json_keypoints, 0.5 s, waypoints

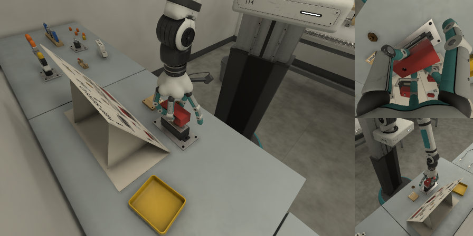R 519 -94 921, -1 -1 -100, 98 -18 0, 43, tips 0 -29 146, 89 -29 145, 17 25 145, -17 24 146, -90 -29 145. Base. Camera 862 157 1334, -57 -39 -73, -59 81 3
{"arm": {"points": [519.5, -92.1, 1041.5, 487.6, -87.9, 921.6, 549.6, -99.5, 921.3], "thumb": [0.0, -29.2, 146.4], "index": [89.0, -28.9, 145.1], "middle": [17.0, 24.7, 145.4], "ring": [-17.2, 24.0, 145.9], "little": [-89.7, -29.4, 145.1]}, "base": [0.0, 0.0, 0.000]}

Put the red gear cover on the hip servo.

{"arm": {"points": [519.0, -90.3, 1038.4, 494.9, -88.4, 918.4, 542.2, -97.3, 918.4], "thumb": [0.0, -3.5, 132.9], "index": [89.1, -29.1, 145.0], "middle": [12.2, 4.6, 136.4], "ring": [-10.1, 0.0, 133.9], "little": [-89.4, -29.4, 145.2]}, "base": [0.1, 0.0, 0.000]}
